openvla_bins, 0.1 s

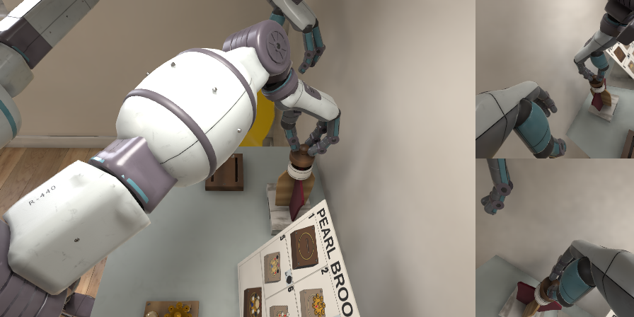R 144 -32 659, 0 68 73, 100 -1 2, 12, tips 21 40 153, 29 71 154, 6 74 154. L 126 -245 759, -2 68 73, -88 -36 31, 62, tips 21 -16 153, 30 -99 155, 6 -100 155. Camera 710, 2 -68 -73

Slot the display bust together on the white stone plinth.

128 129 129 128 128 128 0 128 128 128 128 128 128 128 128 128 128 128 128 128 128 128 135 128 128 128 128 128 128 128 128 128
